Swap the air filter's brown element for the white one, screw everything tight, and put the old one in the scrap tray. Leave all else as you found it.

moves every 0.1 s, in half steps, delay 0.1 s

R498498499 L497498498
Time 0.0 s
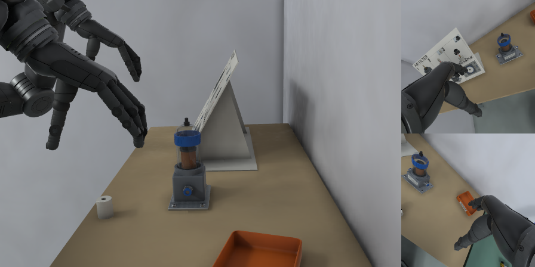C514 R458539392500600500599500511096t515488623i521606624m504606625r487607622l472604602e424532323 L443530496500600500401500489096t515512623i521394624m504394625r487393622l472396602e382542527

B502502501
B507509503
R498498499 L500498500 B515518505
B523528507
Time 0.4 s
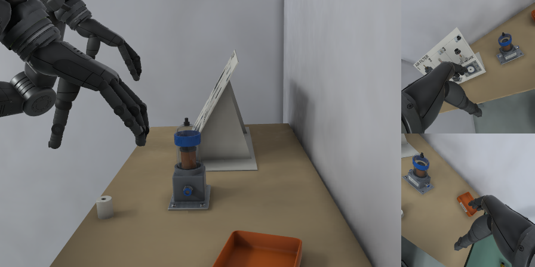C514 R459539394500600500599500511096t515488623i521606624m504606625r487607622l472604602e425532325 L443530498500600500401500489096t515512623i521394624m504394625r487393622l472396602e383542529

B530536510
B536543512
B540548514
B542551515
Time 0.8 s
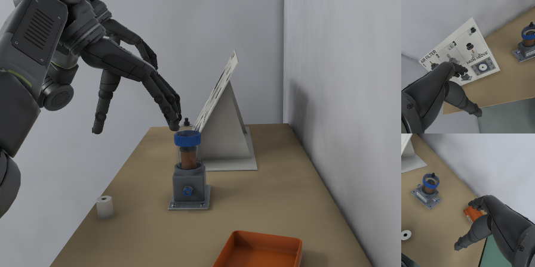C514 R471539416500600500599500514096t515488623i521606624m504606625r487607622l472604602e437532342 L452530519500600500401500486096t515512623i521394624m504394625r487393622l472396602e389543545

B544553515
B545554515
B542552514
B540549514
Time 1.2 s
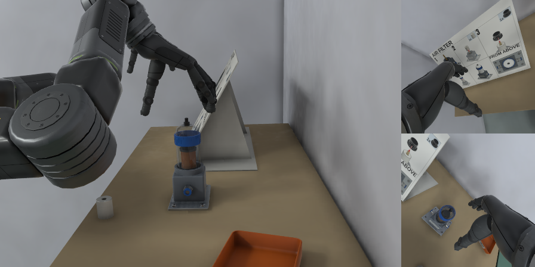C514 R486539446500600500598500518096t515488623i521606624m504606625r487607622l472604602e455532370 L463531549500600500402500482096t515512623i521394624m504394625r487393622l472396602e399542571

B536544513
B531537511
B524529508
B516519505
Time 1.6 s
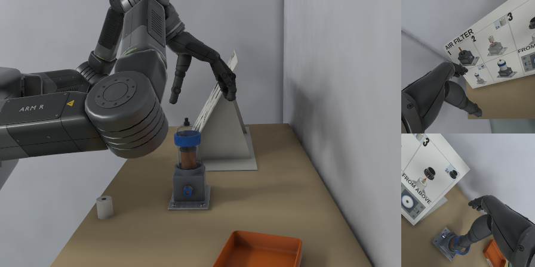C514 R496539470500600500598500522096t515488623i521606624m504606625r487607622l472604602e469532395 L469531572500600499402500478096t515512623i521394624m504394625r487393622l472396602e405542593

B508510503
hold
hold
hold
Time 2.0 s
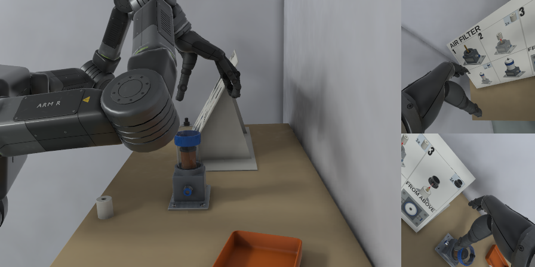C514 R498539475500600500597500523096t515488623i521606624m504606625r487607622l472604602e473532402 L471530577500600500403500478096t515512623i521394624m504394625r487393622l472396602e407542600

hold
hold
hold
hold
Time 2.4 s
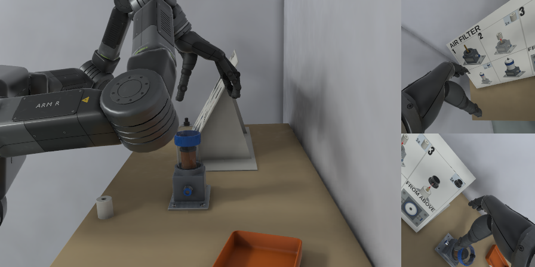C514 R498539476500600500597501523096t515488623i521606624m504606625r487607622l472604602e473532402 L471531577500600500403500477096t515512623i521394624m504394625r487393622l472396602e407542600

hold
E497501
E481507
E452517
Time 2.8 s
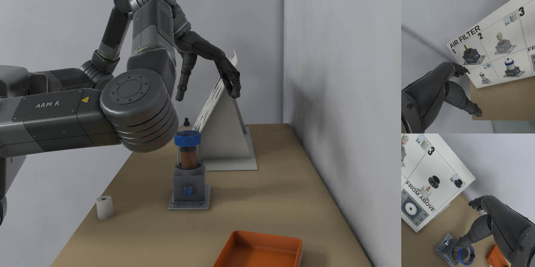C514 R498539475500600500597500523096t515488623i521606624m504606625r487607622l472604602e473532402 L471530577500600500403500477096t515512623i521394624m504394625r487393622l472396602e407542600

E417530
E385542
E364549
E356552
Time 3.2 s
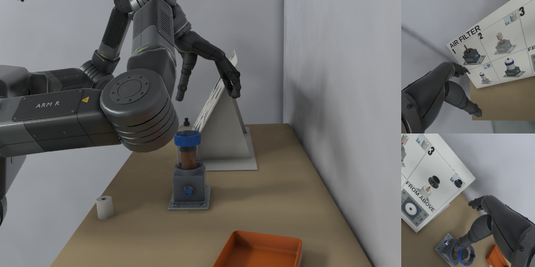C514 R498539475500600500597500523096t515488623i521606624m504606625r487607622l472604602e473532402 L471531577500600500403500477096t515512623i521394624m504394625r487393622l472396602e407542600

E363550
L498498498 E384542
E418530
hold
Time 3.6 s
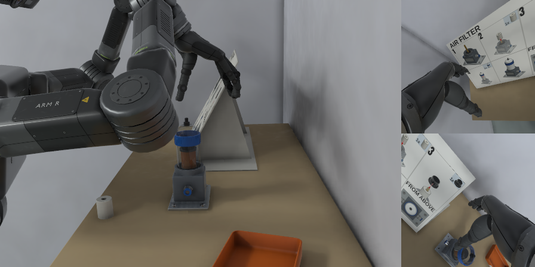C514 R498539475500600500597500523096t515488623i521606624m504606625r487607622l472604602e473532402 L471531577500600500403500477096t515512623i521394624m504394625r487393622l472396602e407542600

hold
hold
hold
hold
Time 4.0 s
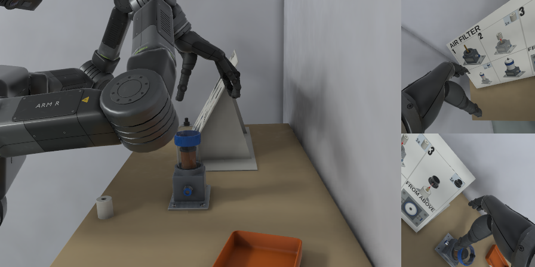C514 R498539475500600500597500523096t515488623i521606624m504606625r487607622l472604602e473532402 L471531577500600500403500477096t515512623i521394624m504394625r487393622l472396602e407542600

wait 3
Ri501500500r500494501l500499500
Ri502500500m501500500r500467498l502482507
Rm502500500r502438474l505451500
Ri502500500r502443453l507437475
Rr503467451l505454453
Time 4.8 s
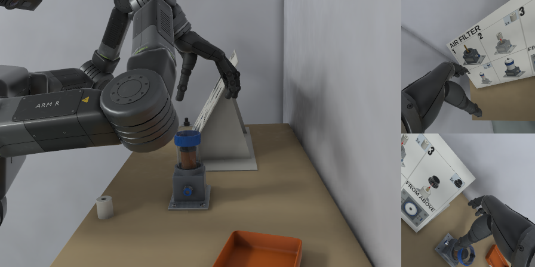C514 R498539475500600500597500523096t515488623i523605624m505606625r487572619l473585609e473532402 L471531577500600500403500477096t515512623i521394624m504394625r487393622l472396602e407542600

Rr502492471l503482460
Rl500499479
Rl501500496
R496498493500510500500r500501496l501501496e498486499
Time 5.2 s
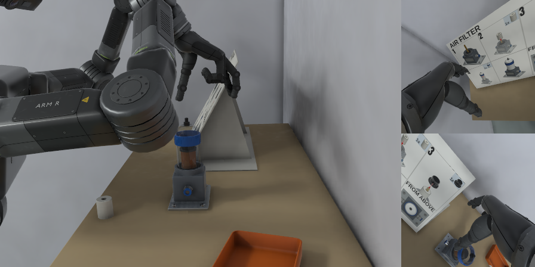C514 R498539475500600500597500523096t515488623i524605624m506606625r490539571l478538563e473532402 L471531577500600500403500477096t515512623i521394624m504394625r487393622l472396602e407542600

R489496482500534500500e492456492
R484492473502556499500t500505501i500492501m500495500l500501498e487436491
R481492468501570498500t500510501m500489500e481416497
R481494470500576500500t500508501i500493501m500489500r500500499e471398502 Le500498500
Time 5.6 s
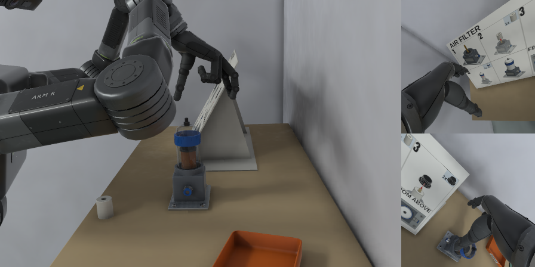C514 R497538473500600500600500502096t515489623i524604625m506605625r490540567l479539560e471524401 L471531577500600500403500477096t515512623i521394624m504394625r487393622l472396602e407542600

R483492469500584500500t500506500i500496500m500495500e460380511
R485494467500588500500t500503501i500498500e453382523
R485492467500592500500t500511501i500494500m500496500r500500498l500500498e447388535
R483494467500594500500t500502500i500501500m500499500r499500500l500499500e450406545
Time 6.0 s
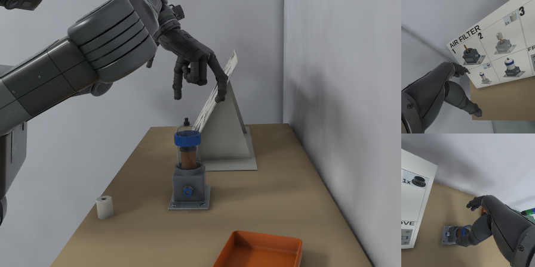C514 R494538467500600500585500448083t515498624i524595626m506596625r490540566l479539560e464503402 L471531577500600500403500477096t515512623i521394624m504394625r487393622l472396602e407542600

R483496467500596500500t500507500i500498500m500496500r500500499l500500499e454422550
R483500467500596500500t500495499i500501500m500501500r500500501l500500501e458438551
R485500467500596500500e462450550
R483502467501596502500e469462546
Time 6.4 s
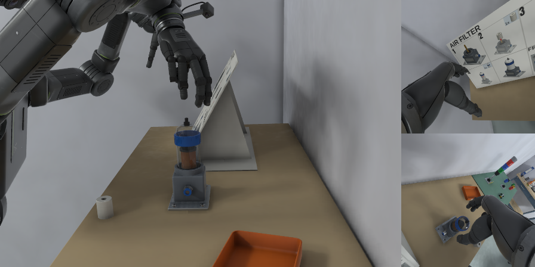C514 R491537461500600500536500407074t515504625i524593626m506593625r490540565l479539559e454486411 L471531577500600500403500477096t515512623i521394624m504394625r487393622l472396602e407542600

R483508469501592502500t500498500e481478536
R487516475500588500500e493492529
R491524484500582500500e506506523
R496530493501576502500
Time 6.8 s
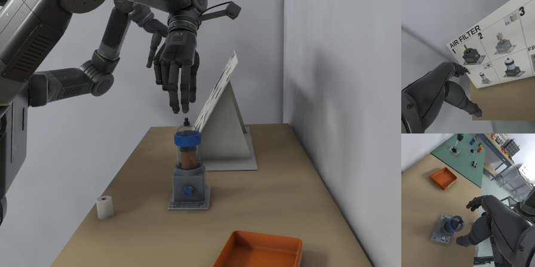C514 R488539455501600500472500404080t515499624i524594626m506594625r490540566l478539560e449480418 L471531577500600500403500477096t515512623i521394624m504394625r487393622l472396602e407542600

R497532497501568502500
R499526496500552500500e528530490
R499512496500528500500
R497504497
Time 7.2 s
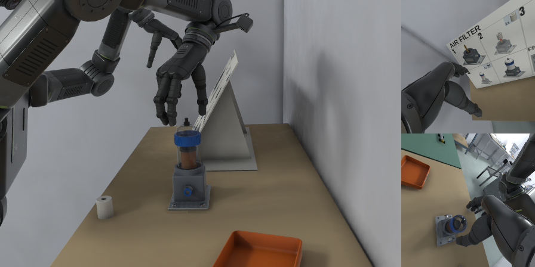C514 R488545454500600500431500428080t515499624i524594626m506594625r490540566l478539560e453484419 L471531577500600500403500477096t515512623i521394624m504394625r487393622l472396602e407542600

hold
hold
hold
hold
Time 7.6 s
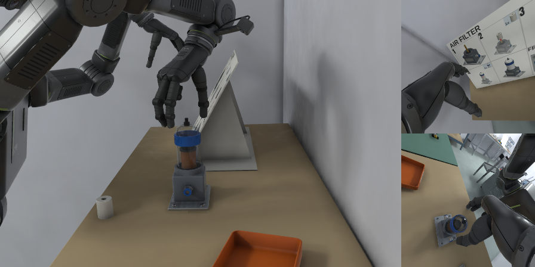C514 R487546454500600500428500431080t515499624i524594626m506594625r490540566l478539560e454486418 L471531577500600500403500477096t515512623i521394624m504394625r487393622l472396602e407542600

R499498496
hold
R496496495
hold
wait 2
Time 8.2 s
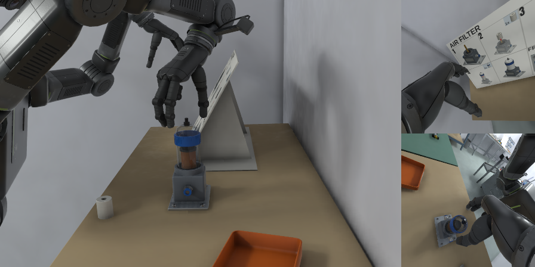C514 R487546454500600500428500430080t515499624i524594626m506594625r490540566l478539560e454485418 L471531577500600500403500477096t515512623i521394624m504394625r487393622l472396602e407542600

R499518498t500505500i500496500m500495500
R500538500
R501548498i500496500m500495500
R501542498t500506500i500494500m500494500
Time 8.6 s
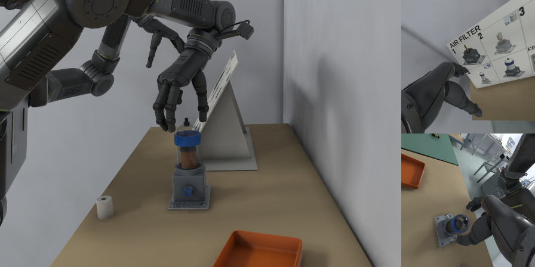C514 R487549454500600500428500430074t515502624i524591626m506591625r490540566l478539560e455487418 L471531577500600500403500477096t515512623i521394624m504394625r487393622l472396602e407542600

R499526496502498499500t500511500i500490500m500489500
R497510497502496499500t500511500i500489500m500488500
R498498499502494499500t500511500i500489500m501488500
R498496499500486500500t500509500i500495500m501495500
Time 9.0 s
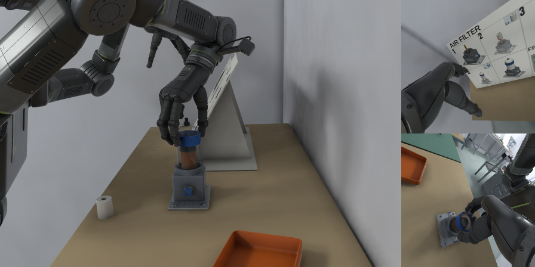C514 R488556454500600500429500430054t515512625i524581626m506580625r490540566l478539560e457489417 L471531577500600500403500477096t515512623i521394624m504394625r487393622l472396602e407542600

R498498499499452498500t500503500i500494500m501500500e493490506
R499498498499414498500t500512498i499493499m500493498r500500499l501500499
R498498499500390500500t500527493i499486497m499485495r500500497l501500497e482480488
R498498499500384500500t501540487i498479495m499479493
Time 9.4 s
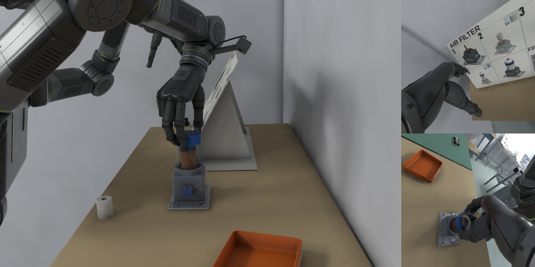C514 R488556454500600500454500411047t517516625i524577626m507578626r490540566l479539559e455487417 L471531577500600500403500477096t515512623i521394624m504394625r487393622l472396602e407542600

R499496498499382498500t499538488r500500497
R501496498500384500500i498477495m500480494r500500497l501500498e480486441
R499496498500386500500t499535489i498479495m500481494l501500498
R498496499500384500500t501532491i499482496m500483495r500500497l500500498
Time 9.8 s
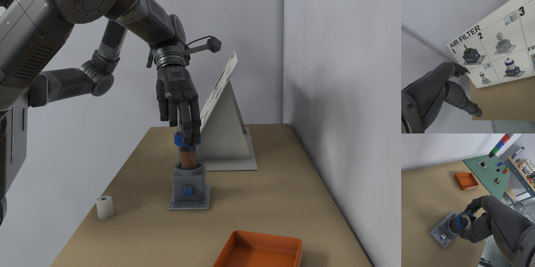C514 R488556454500600500532500405044t515517625i524576626m506576625r490540562l479539556e452484409 L471531577500600500403500477096t515512623i521394624m504394625r487393622l472396602e407542600

R498498499499384498500t502527493i499485497m500485496r500500497l500500498e492536394
R497496497499384498500t501523495i499487498m500487497l500500498
R499496496500386500500t501520496i499489498m500489497r500501497l500501498
R499498496500386500500t501518496i499490498l500501498
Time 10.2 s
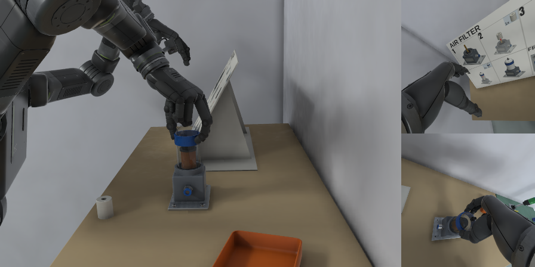C514 R488555454500600500591500458044t514516625i524576626m506576625r490540559l479539554e449489389 L471531577500600500403500477096t515512623i521394624m504394625r487393622l472396602e407543600

R497498497500388500500t501517497m500490498e476572397
R497498497500390500500t501518496r499501499l500501499
R499498498500394500500t501524495i498487498m500488497
R499498498502400499500t501527494i498486497m500486496r499501499l500501499e486558450
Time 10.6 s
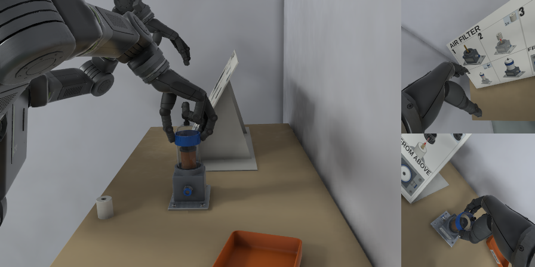C514 R488555454500600499594500534045t515516624i524576626m506576626r490541557l479540552e445503369 L471531577500600500403500477096t515512623i521394624m504394625r487393622l472396602e407542600

R499496498502424499500t500514498i499493499m500493498
R499496498502464501500t499500500i501500500m500501500r501499500l500499500
R499498498t500499500i500501500r501499501
Rt500498500i500502500m500502500
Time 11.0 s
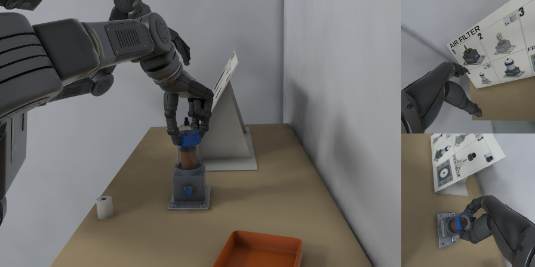C514 R488555454501600500565499576046t516516624i524576626m506576626r490541556l478541551e444511362 L471531577500600500403500477096t515512623i521394624m504394625r487393622l472396602e407542600

Rt500498500i500502500m500502500
Rt500498500i500503500m500503500
Rt500494500i500507500m500507500r500500503l501499502
Rt499495500i499506500r500499504l501499505
Rl500500504
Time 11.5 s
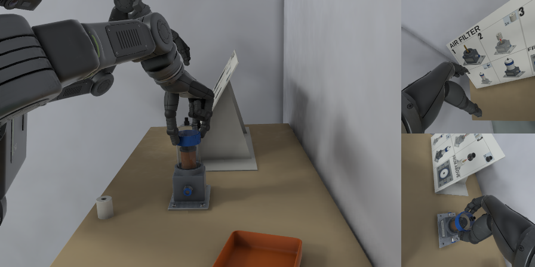C514 R488555454500600500565500576054t516512624i525581626m506581626r491541558l478540552e444511362 L471531577500600500403500477096t515512623i521394624m504394625r487393622l472396602e407542600

Rt500499500r499500505l500500503
R496498501l500500502
hold
Rr500500502l500500502
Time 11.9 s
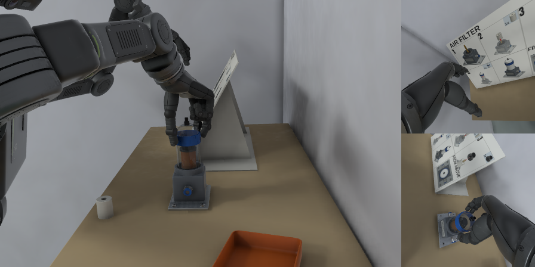C514 R488555454500600500565500576062t515508624i524585626m506585626r490540563l478539556e444511362 L471531577500600500403500477096t515512623i521394624m504394625r487393622l472396602e407542600

Rr500500502
Rl500500502
R498498501500506500500
R498498499500538500500l501500501
R498498499500574500500
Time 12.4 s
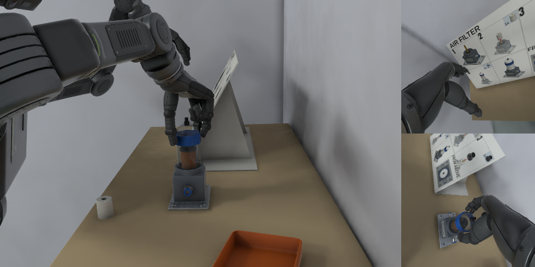C514 R488555454500600500568500574062t515508624i524585626m506585626r490540566l478539559e444511362 L471531577500600500403500477096t515512623i521394624m504394625r487393622l472396602e407542600

R498496501500596500500e509438547
R499496502500604500500
R498498501500612500500
R498498501498616501500e527426607
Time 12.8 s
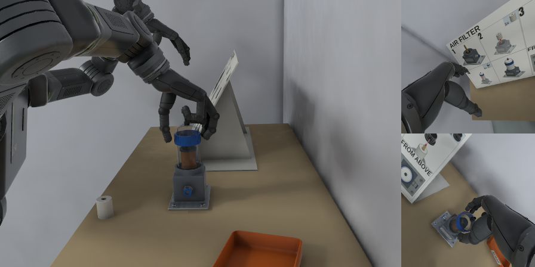C514 R488555454499600501599500517062t515508624i524585626m506585626r490540566l479539559e445501370 L471531577500600500403500477096t515512623i521394624m504394625r487393622l472396602e407542600

R498498499498618501500
R498496499498616499500e522446618
R498500499498618501500
R498498499498620501500
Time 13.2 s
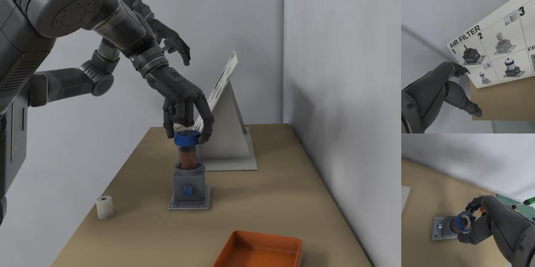C514 R488555454500600501580500440062t515508624i524585626m506585626r490540566l479539559e450489391 L471531577500600500403500477096t515512623i521394624m504394625r487393622l472396602e407542600

R498500499501618502500e521494592
R498498499500616500500
R498498499500618500500
R497498497501616502500e520516549
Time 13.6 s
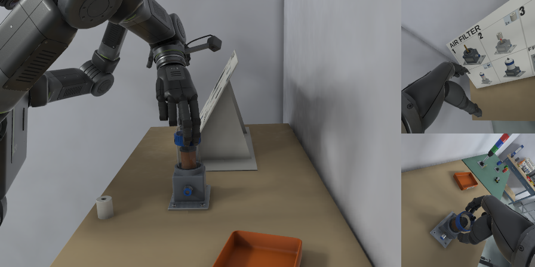C514 R487555454501600500511500401062t515508624i524585626m506585626r490540566l479539559e454486409 L471531577500600500403500477096t515512623i521394624m504394625r487393622l472396602e407542600

R499500496501618502500
R499498496500616500500
R499500496500616500500e515518502
R499498496500616500500
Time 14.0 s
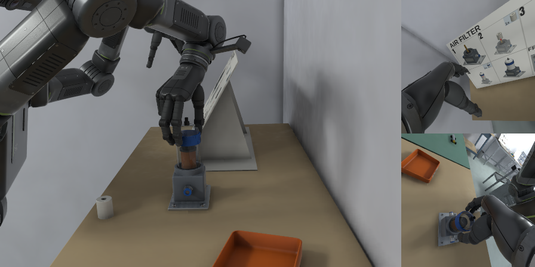C514 R487555454500600500435500424062t515508624i524585626m506585626r490540566l479539559e457490416 L471531577500600500403500477096t515512623i521394624m504394625r487393622l472396602e407542600

R499498498502618499500e518530452
R498498499502618499500e518542422
R498500494502616499500e511546404
R498500494502616499500e496542395
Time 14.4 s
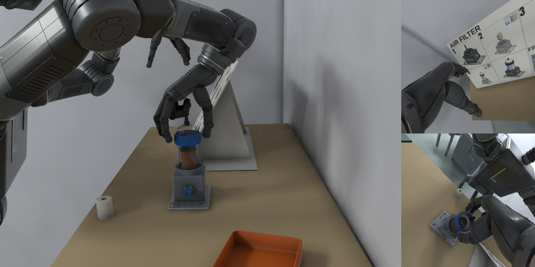C514 R487555454500600500400500495062t515508624i524585626m506585626r490540566l479539559e460495407 L471531577500600500403500477096t515512623i521394624m504394625r487393622l472396602e407542600

R497498497502616499500e481532393
R495496497502618499500e468528391
R496496499502602499500t500506500i500495500m500494500
R498496499502576499500t500511500i500490500m500489500
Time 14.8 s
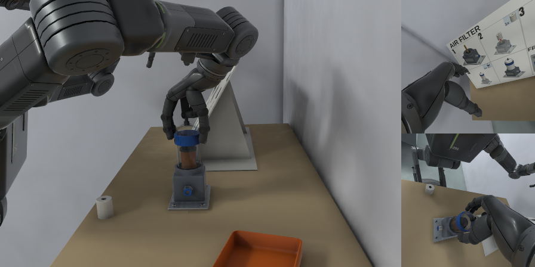C514 R487555454500600499427500568061t515508624i524585626m506585626r490540566l479539559e457501387 L471531577500600500403500477096t515512623i521394624m504394625r487393622l472396602e407542600

R498498499502544499500t500512500i500489500m500488500e479508460
R498498501502524499500t500505500i500498500m500497499
R500498500502486499500t501516497i499494499m500492497r500500498l500500498
R499498498499438498500t503532491i498487497m499486494r500500497
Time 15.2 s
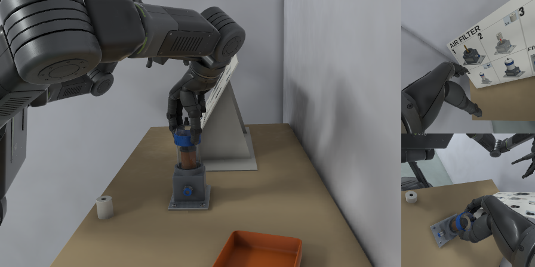C514 R487555454500600500450500586047t515515625i524577626m506577626r490540566l479539559e453503377 L471531577500600500403500477096t515512623i521394624m504394625r487393622l472396602e407542600

R498498501499402498500t503539487i498481495m499480493l501500497
R498498501500388500500t502537488r500500497
R496498501500386500500t502538487i499480495m500479493r500500497l501501498e543506590
R496498501500388500500t501535489i499482496m500480494l500500498
